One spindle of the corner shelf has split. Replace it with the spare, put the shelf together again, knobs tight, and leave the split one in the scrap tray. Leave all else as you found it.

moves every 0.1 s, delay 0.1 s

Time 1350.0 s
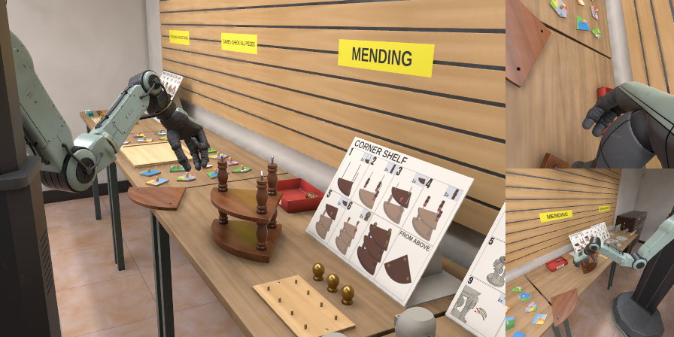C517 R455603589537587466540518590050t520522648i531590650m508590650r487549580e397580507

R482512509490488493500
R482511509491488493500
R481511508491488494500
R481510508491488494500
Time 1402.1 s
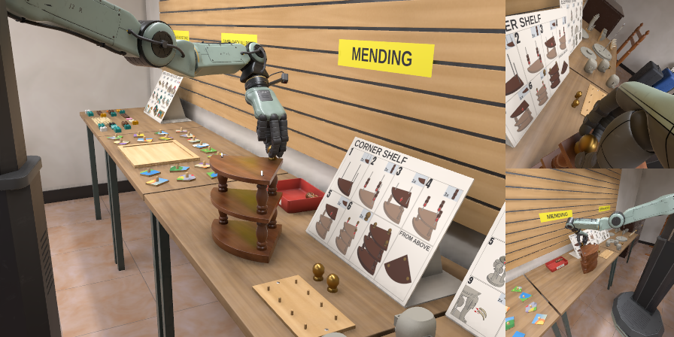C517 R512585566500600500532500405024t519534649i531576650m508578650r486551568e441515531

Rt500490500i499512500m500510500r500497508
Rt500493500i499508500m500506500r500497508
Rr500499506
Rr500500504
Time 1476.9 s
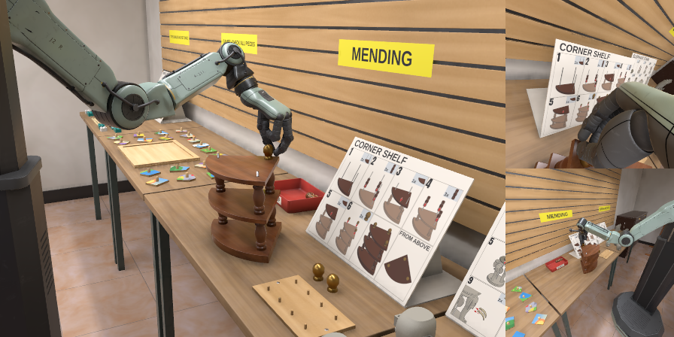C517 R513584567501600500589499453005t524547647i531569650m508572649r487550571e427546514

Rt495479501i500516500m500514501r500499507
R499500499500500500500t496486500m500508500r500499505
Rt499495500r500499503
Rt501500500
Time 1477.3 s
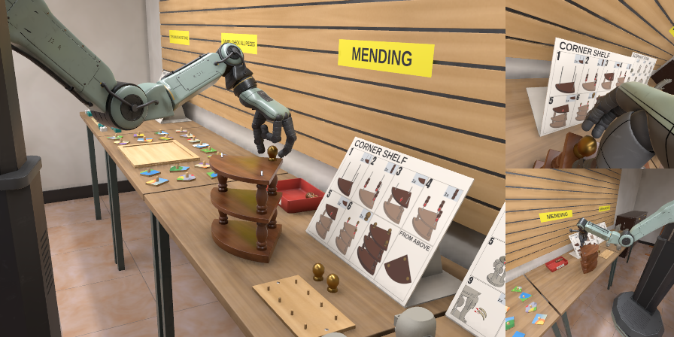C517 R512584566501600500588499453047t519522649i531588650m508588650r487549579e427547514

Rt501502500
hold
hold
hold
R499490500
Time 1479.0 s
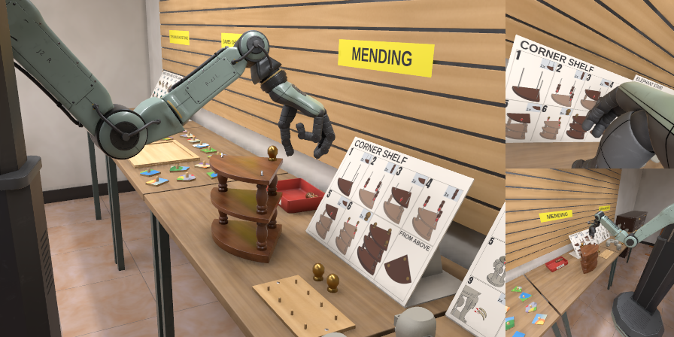C517 R530576527500600500599500488046t520524649i531588650m508589650r487548580e431556491

R513521465500491500500
R510529469500491500500
R509532472500492499500
R508535472500492499500
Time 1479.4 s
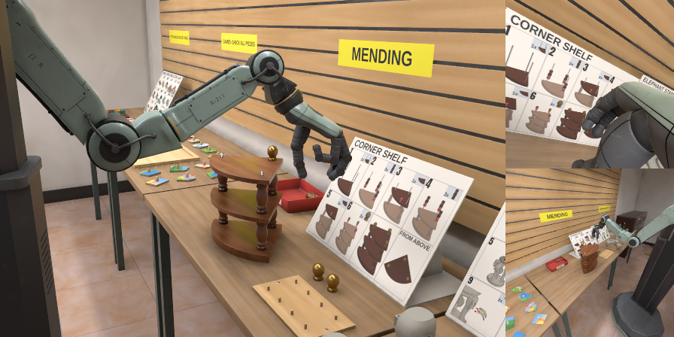C517 R536586512499600500600501503046t520524649i531588650m508589650r487548580e431559481

R507535472500492499500
R508536473500492500500
R510537474500492500500
R509538477500492499500
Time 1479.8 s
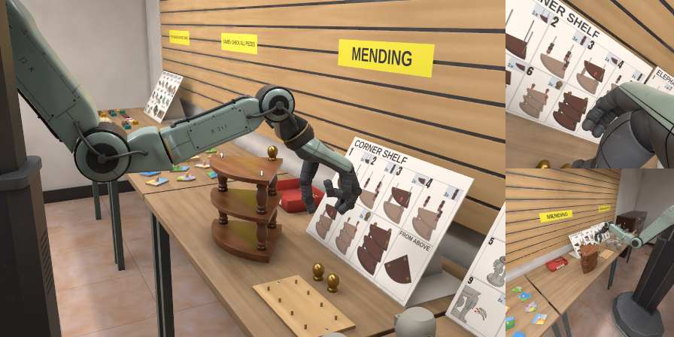C517 R540602500499600500599501516046t520524649i531588650m508589650r487548580e429562473

R507540481500494499500
R505543487500497499500
R503543493
R501536497
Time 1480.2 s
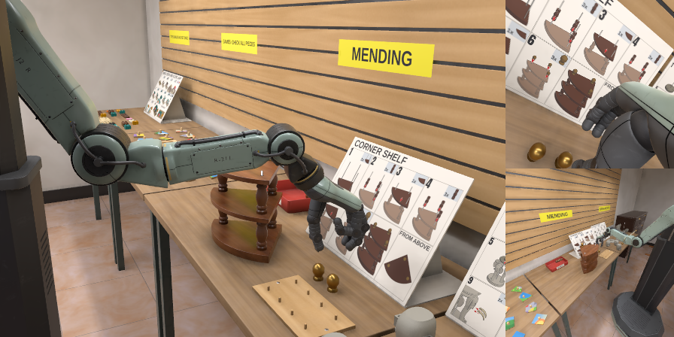C517 R543620493500600500597500523046t520524649i531588650m508589650r487548580e430562469

R500526499
R499513500
R499503500500500500500
hold
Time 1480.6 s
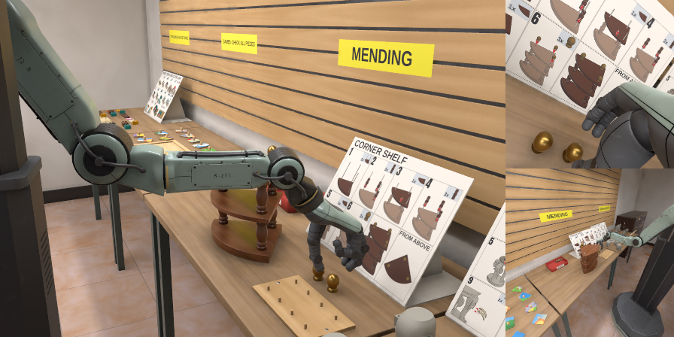C517 R544630492500600500597500523046t520524649i531588650m508589650r487548580e431562468

hold
R500503501
R500507501
R500510500
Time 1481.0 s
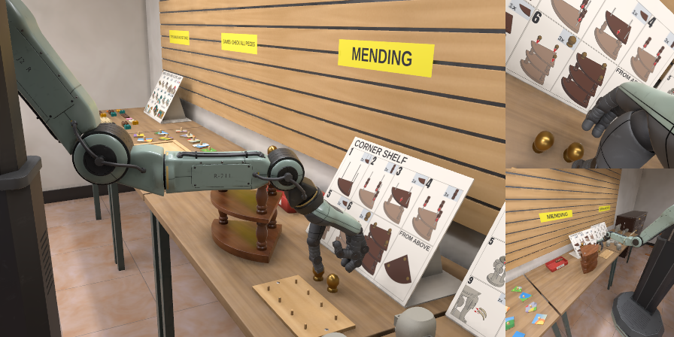C517 R543631492500600500597500523046t520524649i531588650m508589650r487548580e431562468

R499512500
R499513500
R499513501
R500510501
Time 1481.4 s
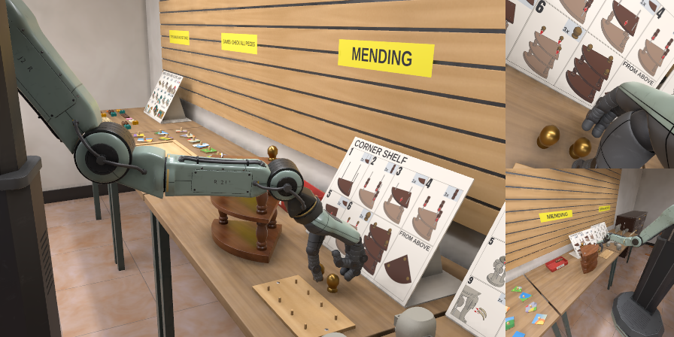C517 R543636492500600500597500523046t520524649i531588650m508589650r487548580e432561468

R500507501
R499504500
hold
hold
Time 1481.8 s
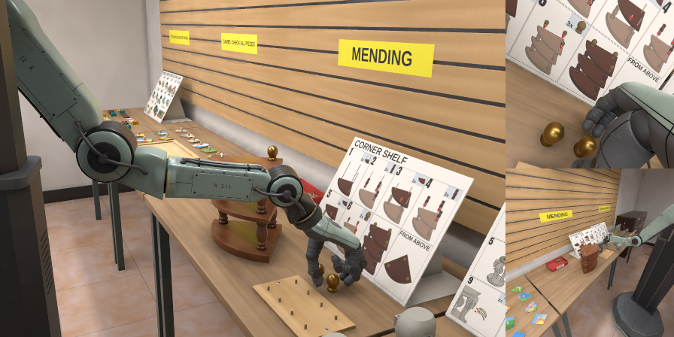C517 R543639492500600500597500523046t520524649i531588650m508589650r487548580e432561469

hold
R501501500
R502502500
R501501500
hold
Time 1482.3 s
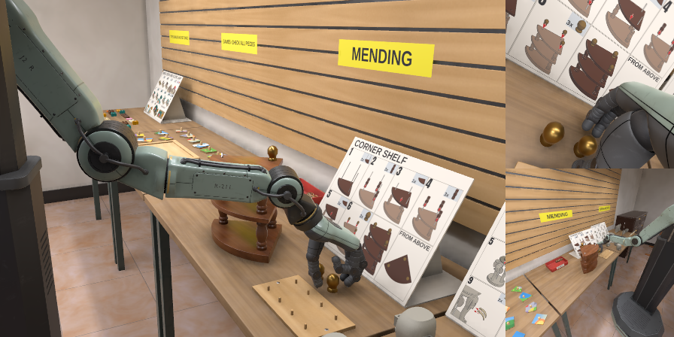C517 R544639492500600500597500523046t520524649i531588650m508589650r487548580e433560469

hold
Rt500504500i500496500m500497500
Rt500508500i500492500m500493500
Rt500510500i500490500m500490500
Rt500510500i500494500m500490500
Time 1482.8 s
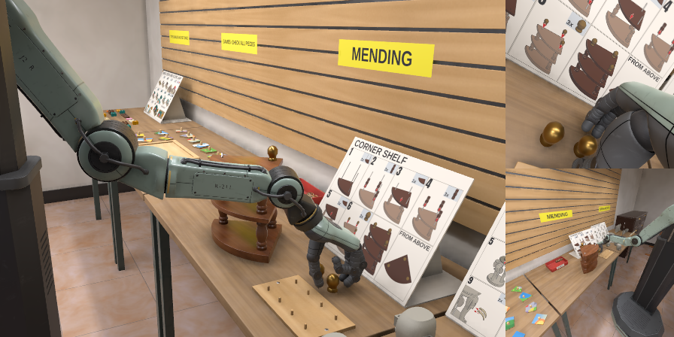C517 R544639492500600500597500523039t520527649i531584650m508586650r487548580e433560469

Rt500504500i500494500m500495500
Rt500504500m500496500
Rt500508497i500495498m500496498r500500499
Rt501517495i499492498m500493497r500500496
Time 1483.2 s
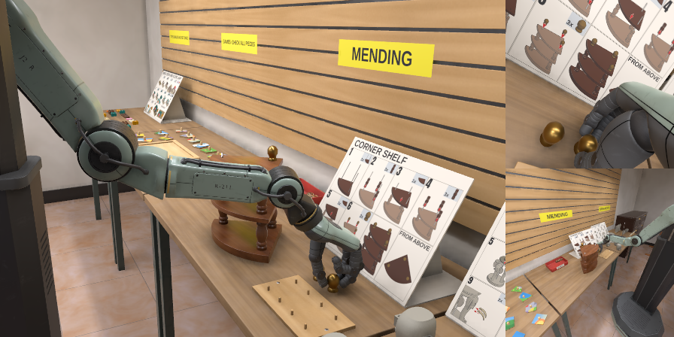C517 R544639492500600500597500523023t520535649i531576650m508577650r487548580e433560469

Rt501517494i499492497m499492496
Rt501517495i498491498m499491497r500500496
Rr500500497
Rt502517495m500491497r500500497
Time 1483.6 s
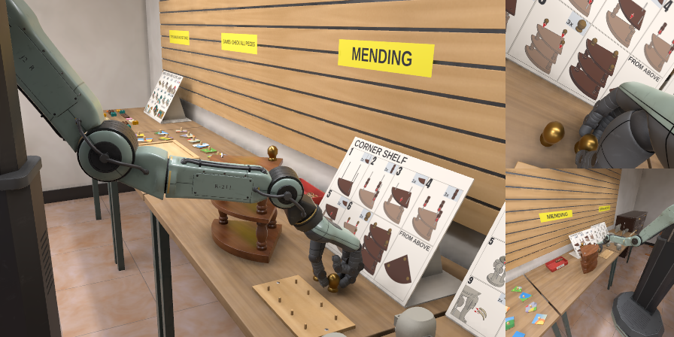C517 R544640492500600500597500523019t520537648i531575650m508576649r487548576e433560469

Ri499491497r500500497
R500497500t501515496i499492497m500492497r500501497
R500491500t501514496m500493497r500501497e500491500
R500483500i499493498r500501497e500482500
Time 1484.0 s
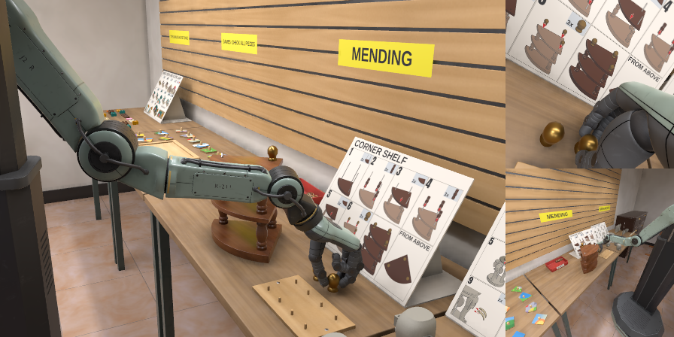C517 R544639492500600500597500523019t520537648i531574650m508576650r487549572e433560469

R500477500t501514496r500501497e499479500
R499476500e498481500
R499477500e499481500
R500479500r499502499e500480500
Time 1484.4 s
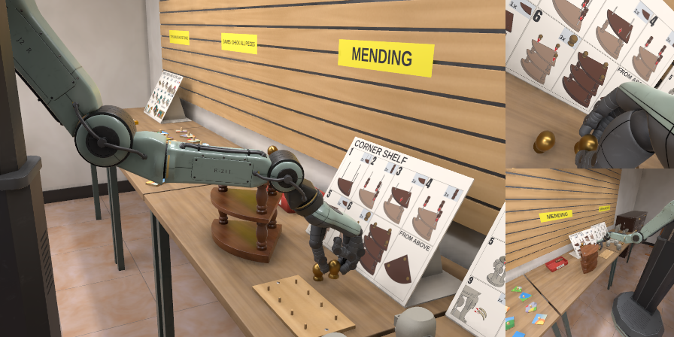C517 R544630492500600500597500523019t520537648i531575650m508576649r487550568e432552469

R500481500e501480500
R500486500e502479500
R500494500e502486500
hold
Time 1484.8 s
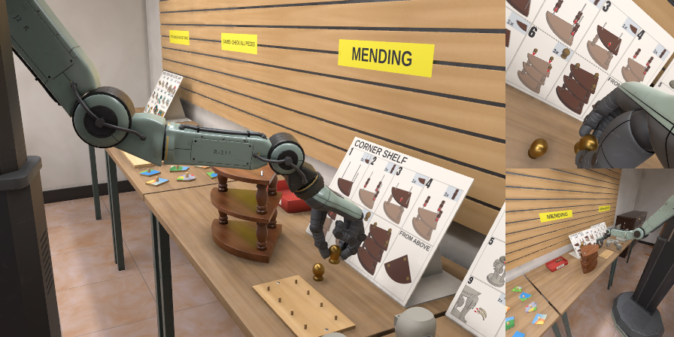C517 R544622492500600500597500523019t520537648i531575650m508576649r486552567e433543469

hold
hold
hold
R498489502500497500500
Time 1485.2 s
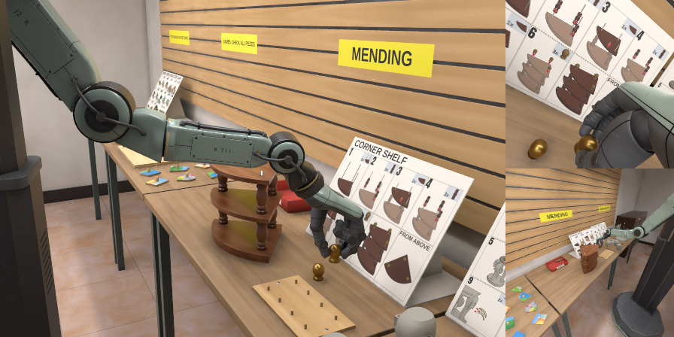C517 R544622492500600500597500523019t520537648i531575650m508576649r486552567e433542469

R496479506500494500500
R494468510500492500500
R492460513500489500500
R491456513500488500500
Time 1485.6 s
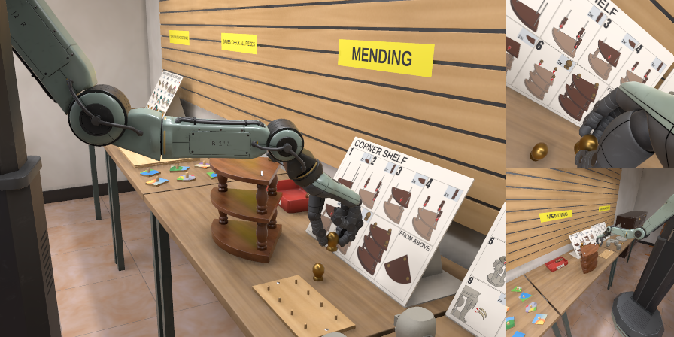C517 R542613495500600500595500531019t520537648i531575650m508576649r486552567e430544468

R491456513500488501500
R490458516501487501500
R488462518501485501500
R486472520500484501500
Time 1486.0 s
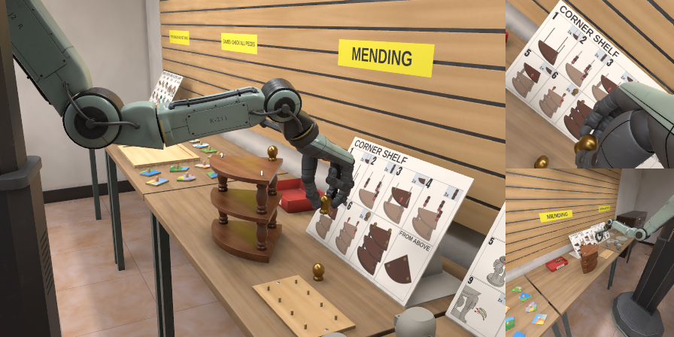C517 R538594501501600500588499548019t520537648i531575650m508576649r486552567e428545469

R485481521500483501500
R484487522500483501500
R485488523501482501500
R485488524501482501500
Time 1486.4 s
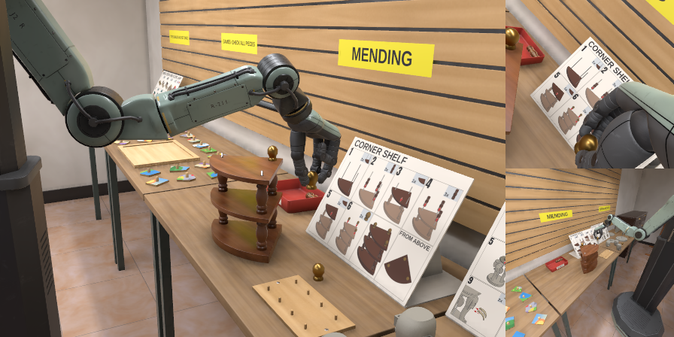C517 R530585510501600500573500569019t520537648i531575650m508576649r486552567e429544470

R484487524500483501500
R484488524500483501500
R485488524500483500500
R485488524501483500500
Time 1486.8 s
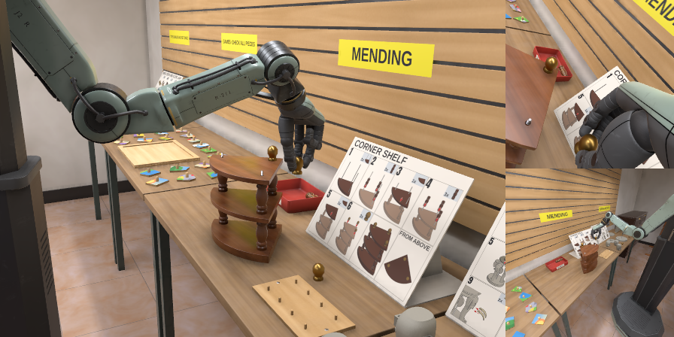C517 R523580521500600500552500586019t520537648i531575650m508576649r486552567e431543473

R485489523501482501500
R486491522500482501500
R487492521500483501500
R487495519500483501500
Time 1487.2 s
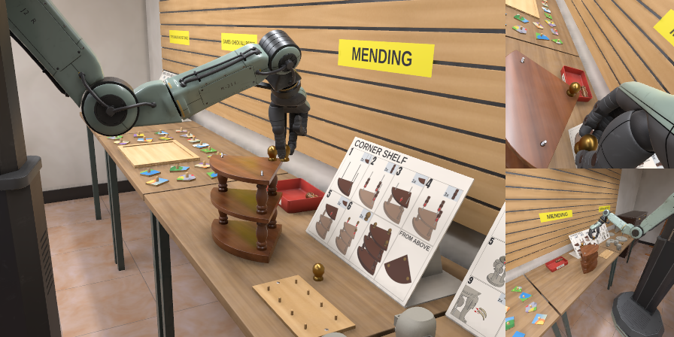C517 R517575531501600500526500596019t520537648i531575650m508576649r486552567e434540477

R487498518500483501500
R486499517501483500500
R487499516501483500500
R487499517500483501500
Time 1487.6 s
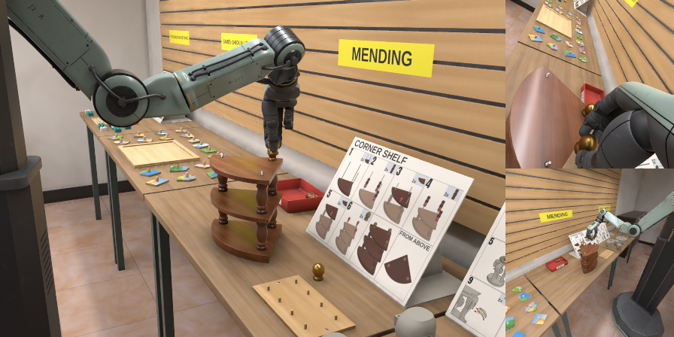C517 R510574539500600500500500600019t520537648i531575650m508576649r486552567e437537481

R487500517500483501500
R488500517500483500500
R488500517500483500500
R487499517500483500500
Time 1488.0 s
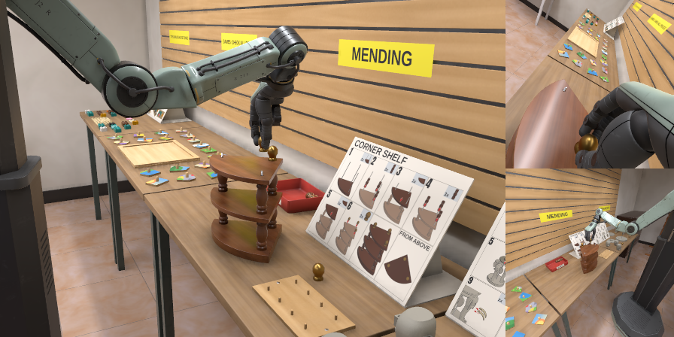C517 R505574547500600500473500596019t520537648i531575650m508576649r486552567e440533486

R487500517500483500500
R487500517500483501500
R487500516500483501500
R487500516500483500500
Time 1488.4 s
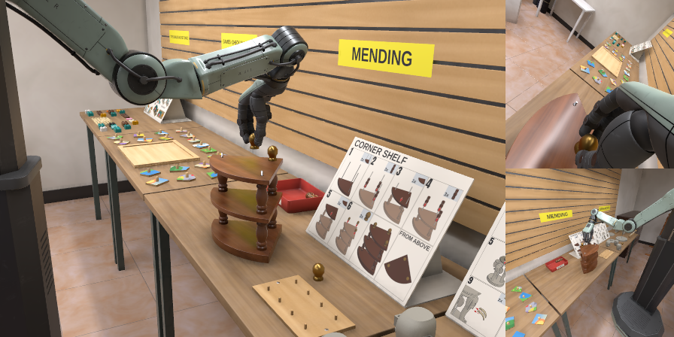C517 R499574554500600500449500586019t520537648i531575650m508576649r486552567e443528493

R487500516500483500500
R486500515500483500500
R485501513500483500500
R484502511500483500500
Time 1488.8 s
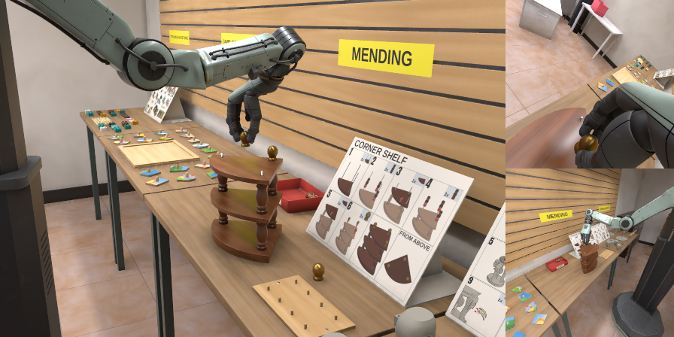C517 R493574561500600500428500569019t520537648i531575650m508576649r486552567e445523500

R484501511500483500500
R484501511500483501500
R484501512500483501500
R485503511500483500500
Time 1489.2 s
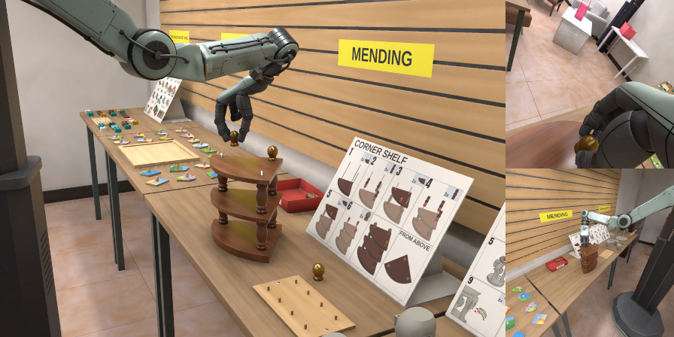C517 R486575566500600500412500547019t520537648i531575650m508576649r486552567e445518507

R485506512500484500500
R487510511500489500500
R491511510
R495508506
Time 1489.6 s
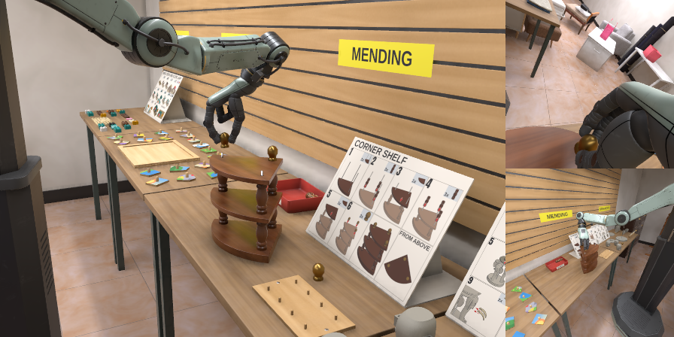C517 R479578571500600500403500526019t520537648i531575650m508576649r486552567e444513514

R499502501500500500500
hold
hold
R500502500
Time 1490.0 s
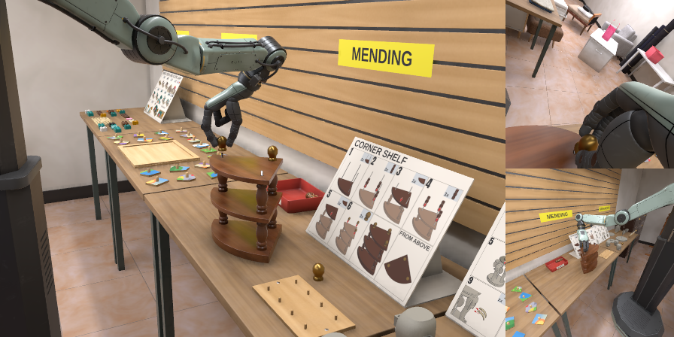C517 R478580573500600500403500525019t520537648i531575650m508576649r486552567e444512516

R499504500
hold
hold
R500500500
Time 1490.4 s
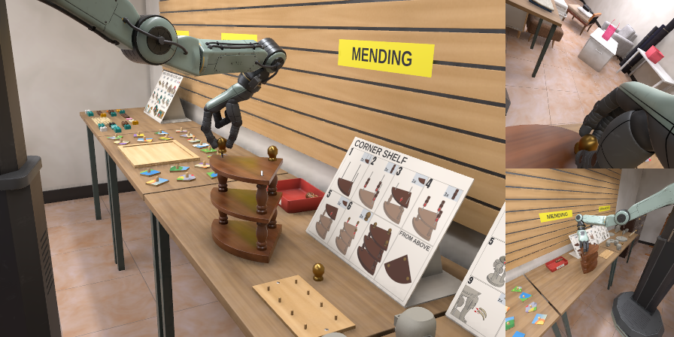C517 R478581573500600500403500525019t520537648i531575650m508576649r486552567e444512515

hold
hold
R499500500
hold
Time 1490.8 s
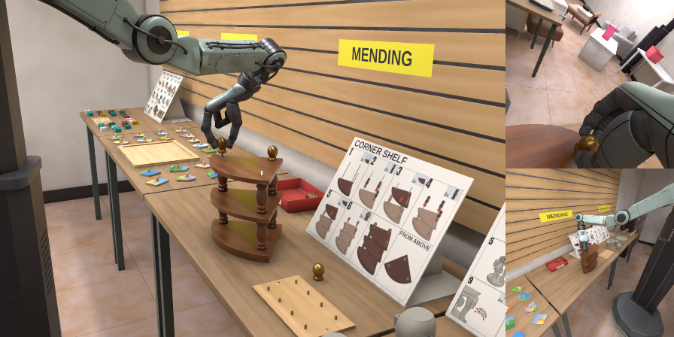C517 R478582573500600500403500525019t520537648i531575650m508576649r486552567e444512516

hold
hold
R499501500
hold
R500502500
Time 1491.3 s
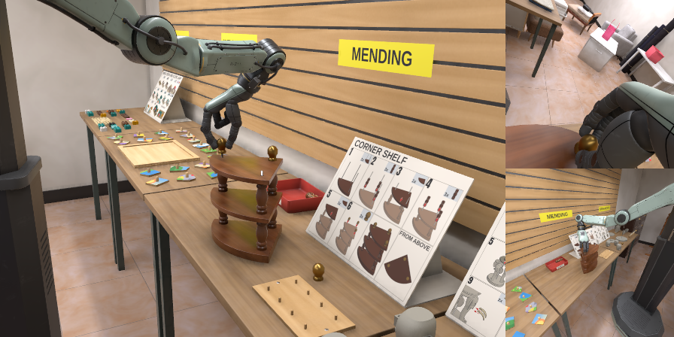C517 R478582573500600500403500525019t520537648i531575650m508576649r486552567e444513515

R500502500t501513496i498492497
R499502500
R499502500
Rt502516496i499492498m500492497
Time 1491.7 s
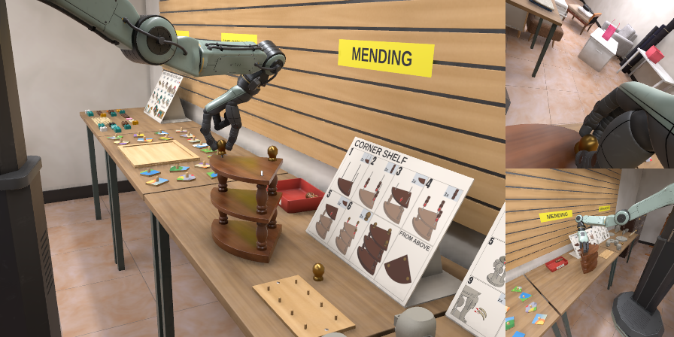C517 R478583573500600500403500525019t520536648i530574649m508575649r486552567e444512516

Rt502520494i498490497m500491496
Rt502521494m500490496
Rt502519494m500491496
Rt502518495m500492497
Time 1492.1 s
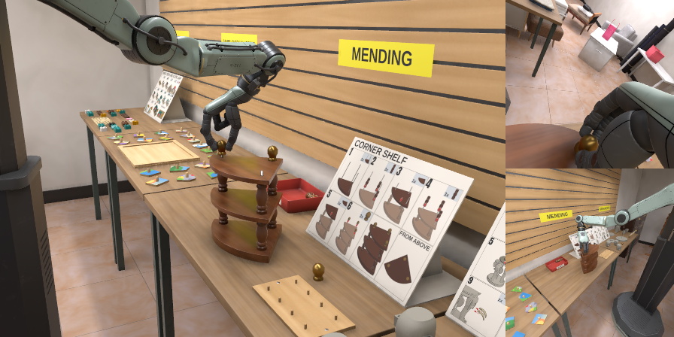C517 R478583573500600500403500525019t520537648i530574650m508575649r486552567e444512516

R500501501t502517495i499491497
R500502501t501516495
R500502500
Rt501515496i499492497m500493497
R500501500
